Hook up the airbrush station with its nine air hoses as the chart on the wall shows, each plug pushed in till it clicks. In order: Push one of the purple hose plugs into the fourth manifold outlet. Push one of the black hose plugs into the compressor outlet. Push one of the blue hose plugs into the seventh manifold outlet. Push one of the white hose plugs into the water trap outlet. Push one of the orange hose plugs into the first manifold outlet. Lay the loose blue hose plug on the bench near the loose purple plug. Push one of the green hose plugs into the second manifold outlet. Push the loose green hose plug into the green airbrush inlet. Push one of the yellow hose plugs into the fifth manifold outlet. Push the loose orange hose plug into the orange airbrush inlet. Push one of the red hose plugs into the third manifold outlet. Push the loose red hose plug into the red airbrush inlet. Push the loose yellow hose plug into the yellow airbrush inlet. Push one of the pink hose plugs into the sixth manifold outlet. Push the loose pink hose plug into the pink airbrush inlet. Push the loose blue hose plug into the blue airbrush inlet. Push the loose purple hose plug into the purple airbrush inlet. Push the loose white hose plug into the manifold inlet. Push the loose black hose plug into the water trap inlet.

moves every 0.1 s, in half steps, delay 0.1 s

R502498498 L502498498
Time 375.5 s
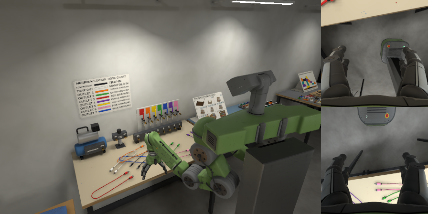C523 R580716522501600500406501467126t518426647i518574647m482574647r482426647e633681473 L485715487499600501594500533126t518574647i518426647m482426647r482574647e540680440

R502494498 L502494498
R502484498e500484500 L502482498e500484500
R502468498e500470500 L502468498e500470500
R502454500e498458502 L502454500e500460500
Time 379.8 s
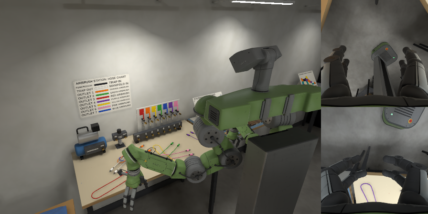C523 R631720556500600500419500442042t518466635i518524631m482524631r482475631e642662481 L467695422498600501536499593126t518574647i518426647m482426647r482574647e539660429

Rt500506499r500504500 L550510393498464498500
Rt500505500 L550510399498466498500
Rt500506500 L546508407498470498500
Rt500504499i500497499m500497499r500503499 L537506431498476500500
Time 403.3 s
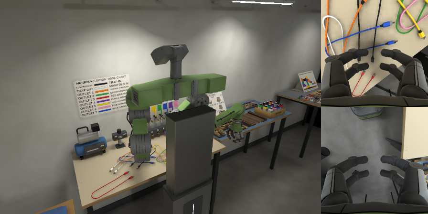C523 R629700549500600498465502594025t518480631i518521631m482520631r482479631e558658527 L460720550500600501592500460025t518520631i518479630m482479630r482520631e467671473

B493514500
hold
hold
hold
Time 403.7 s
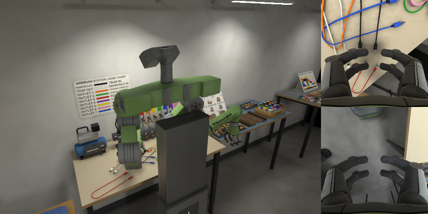C523 R622698539501600500465501594025t518480631i518521631m482520631r482479631e554658520 L453720540501600503592500460025t518520631i518479630m482479630r482520631e461671467

hold
hold
hold
hold
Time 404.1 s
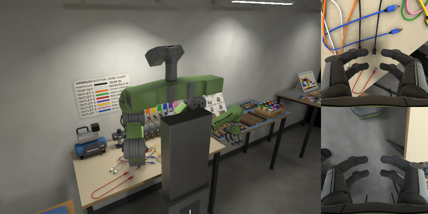C523 R625700543500600498465502594025t518480631i518521631m482520631r482479631e554658520 L455720544500600501592500460025t518520631i518479630m482479630r482520631e462671467

hold
hold
L504514504
L502532500
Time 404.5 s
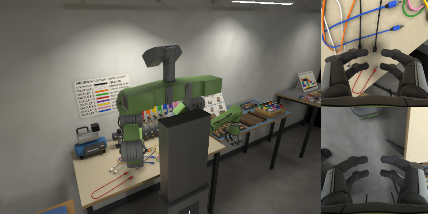C523 R624699541500600499465501594025t518480631i518521631m482520631r482479631e554658520 L455720542501600502592500460025t518520631i518479630m482479630r482520631e462671467

L500554494
L500566492500500500500
L498558494
L500540498
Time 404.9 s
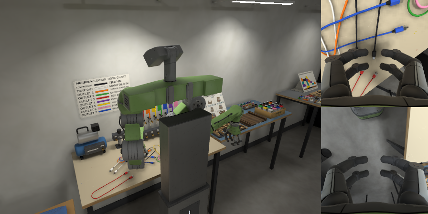C523 R624699542500600498465501594025t518480631i518521631m482520631r482479631e554658520 L455731542500600501592500460025t518520631i518479630m482479630r482520631e462675466

L500520500
hold
hold
hold
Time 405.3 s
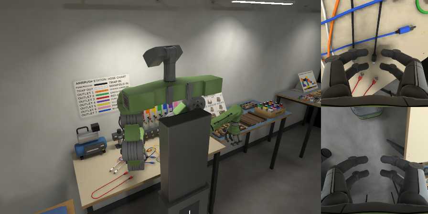C523 R624699542500600499465501594025t518480631i518521631m482520631r482479631e554658520 L455736542500600501592500460025t518520631i518479630m482479630r482520631e462676465

hold
hold
hold
L498500496
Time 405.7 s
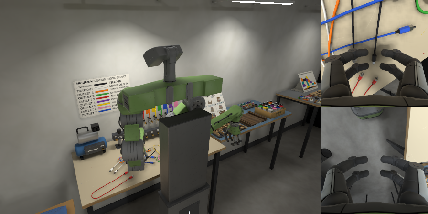C523 R624699541500600499465501594025t518480631i518521631m482520631r482479631e554658520 L455736542500600501592500460025t518520631i518479630m482479630r482520631e462676465

hold
hold
hold
L498508498502504500500e500492496
L498520496504508498500
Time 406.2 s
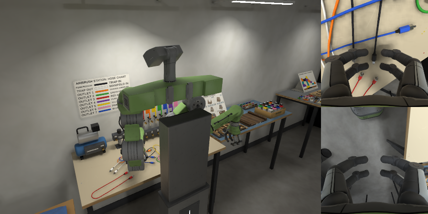C523 R624699542500600499465501594025t518480631i518521631m482520631r482479631e554658520 L455736541500600501592500460025t518520631i518479630m482479630r482520631e462676465

L498530494504508498500
L498536494504508498500
L500534496
L500530498t500497500i500502500m500502500r500497500
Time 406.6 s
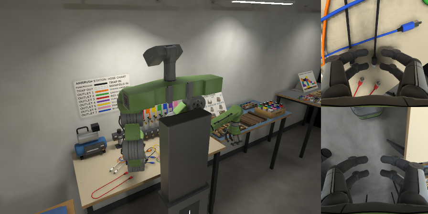C523 R624699541500600498465502594025t518480631i518521631m482520631r482479631e554658520 L455742541502600503589500455025t518520631i518479630m482479630r482520631e462677463

L500520500t500494500i500505500m500505500r500495500
L500512500r500495500
Li500505500m500505500r500495500
Lt500498500i500505500m500505500r500495500
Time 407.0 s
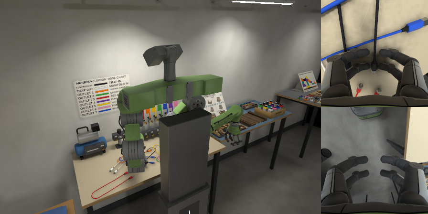C523 R624699542500600499465501594025t518480631i518521631m482520631r482479631e554658520 L455747541502600504589500454017t518516631i518483630m482483630r482517631e462678463

Lt500498500i500505500m500505500r500495500
Lt500497500i500505500m500499500r500499500
Lt500496500i500505501m500499500r500501500
Lt500496500i500505501
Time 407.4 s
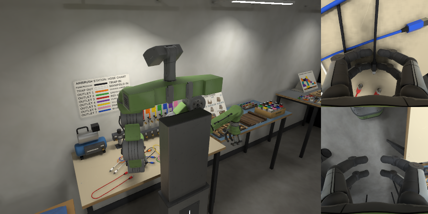C523 R624699541500600499465501594025t518480631i518521631m482520631r482479631e554658520 L455747541502600504589500454009t518513631i518488630m482485631r482514631e462678463

Lt500496500i500505500
Lt500496500i500506500
Lt500496499i500506499
Lt500495499i500507499
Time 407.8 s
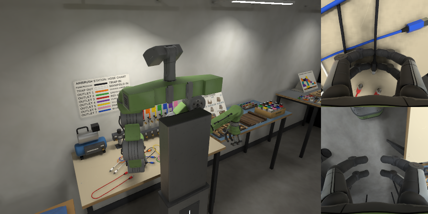C523 R624699542500600499465501594025t518480631i518521631m482520631r482479631e554658520 L455747541502600504589500454001t518509632i518492632m482484631r482515631e462678463

L498498498t500496496i500507495m500506497r500494497
L498496498t500489491i500517487m500517490r500483490
L500492500t500483486i500526478m500525483r500475483
L500488500r500477484
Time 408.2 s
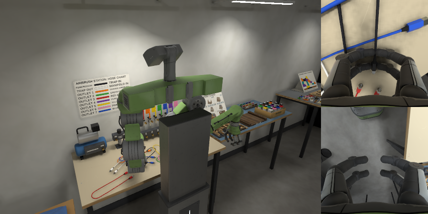C523 R624699541500600499465501594025t518480631i518521631m482520631r482479631e554658520 L455747541502600504589500454000t518509631i518494631m482487629r482512629e462678463

L498482498t500483487m500523484r500477484
L498476498i500525480m500524484r500476484
L500474500t500482486i500525479m500525483r500475483
L500476498
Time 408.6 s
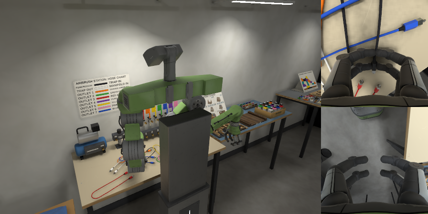C523 R624699542500600499465501594025t518480631i518521631m482520631r482479631e554658520 L455742541502600504589500454000t518508630i518495630m482487629r482512629e462676462

L500486498
L500494500r500475482
Li500525480
hold
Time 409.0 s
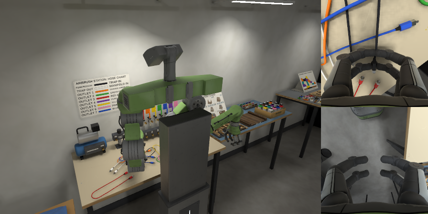C523 R624699541500600499465501594025t518480631i518521631m482520631r482479631e554658520 L455740540502600504589500454000t518507630i518496630m482487629r482512629e462676462

hold
hold
hold
hold
hold
